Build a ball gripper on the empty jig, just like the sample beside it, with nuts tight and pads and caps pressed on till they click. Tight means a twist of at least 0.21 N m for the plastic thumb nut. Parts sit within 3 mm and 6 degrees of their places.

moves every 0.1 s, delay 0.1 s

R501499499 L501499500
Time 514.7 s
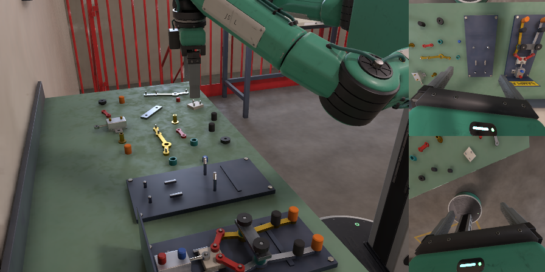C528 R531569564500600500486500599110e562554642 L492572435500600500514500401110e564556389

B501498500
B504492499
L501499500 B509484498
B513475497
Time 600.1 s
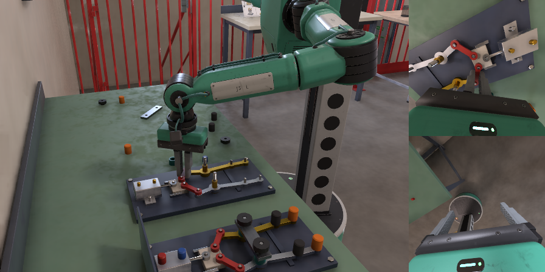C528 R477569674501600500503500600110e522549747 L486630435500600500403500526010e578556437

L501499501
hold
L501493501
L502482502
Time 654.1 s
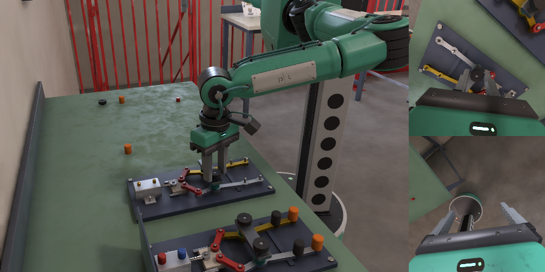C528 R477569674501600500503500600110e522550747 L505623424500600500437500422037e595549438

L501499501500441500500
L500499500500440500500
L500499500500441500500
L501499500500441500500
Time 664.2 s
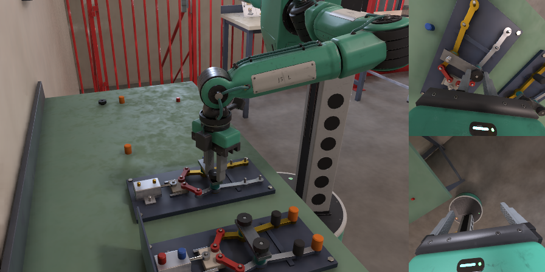C528 R477569674501600500503500600110e522550747 L505623424501600500549500413028e595549438

L500499500500554501500
L500499500500554500500
L500499500500554500500
L500499500500554501500
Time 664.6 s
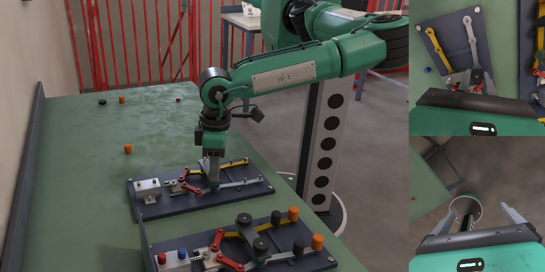C528 R477569674501600500503500600110e522550747 L505623424501600500480500402028e595549438

L501499501500556501500
L501499500500557500500
L501498500500556500500e499505499
L500498500499555500500
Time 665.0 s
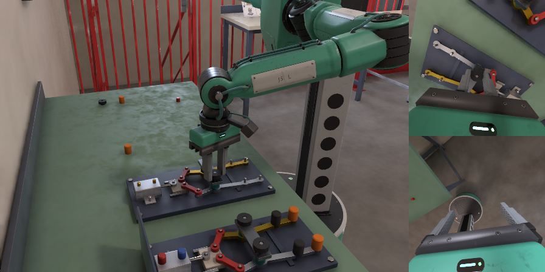C528 R477569674501600500503500600110e522550747 L505623424500600500415500447029e595549438

L500498500500555500500
L500499500500556500500
L500499501500556500500
L501499501500543500500
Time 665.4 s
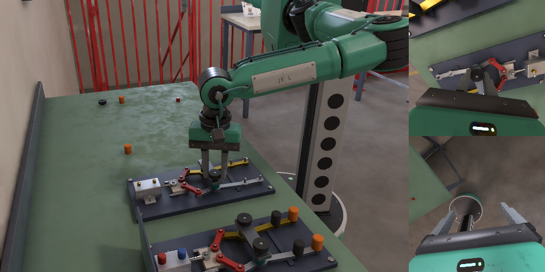C528 R477569674500600500503500600110e522550747 L505623424500600500403500525030e595549438

L501499501500522500500
hold
hold
hold
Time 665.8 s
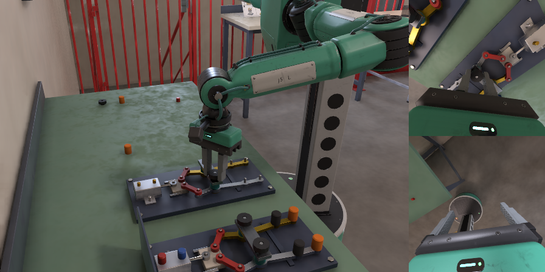C528 R477569674501600500503500600110e522550747 L505623424500600500419500559029e595549438

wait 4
L501499501500501500515
L501499501500501500508
hold
L501499501
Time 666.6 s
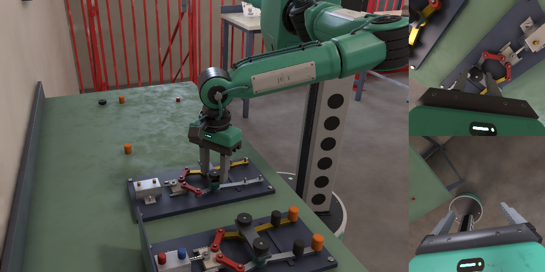C528 R477569674501600500503500600110e522550747 L505623424500600500420500560037e595549438

L501492502500500500515
L500481503
L492477514500495501500
L479483531500488501500
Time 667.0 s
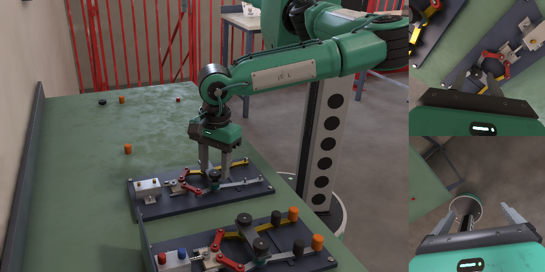C528 R477569674501600500503500600110e522550747 L504619425500600500420500559052e595549438

L469490544500482500500
L465496550500478499500
L464498551500476500500
L464499553500476500500
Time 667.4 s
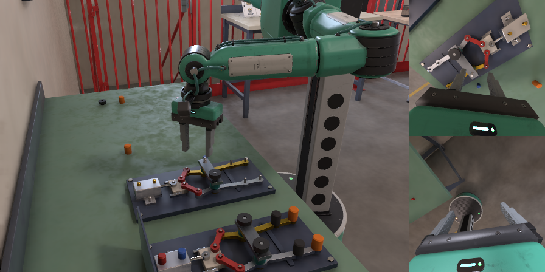C528 R477569674501600500503500600110e522550747 L490615443500600500406500534052e581556437

L465500553500476500500e454518504
L464500555500475500500
L463499552500475500500
L463500552500476500500
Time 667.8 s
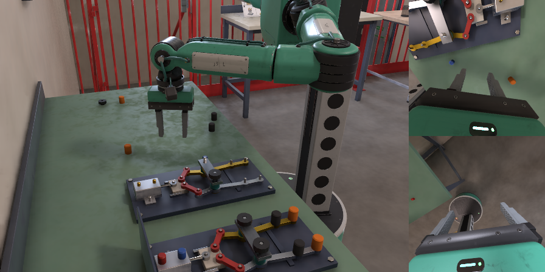C528 R477569674501600500503500600110e522550747 L476616463500600500400500503052e566562439

L463499553500476501500
L464498554500475501500
L465498553500475500500
L464499552500476500500
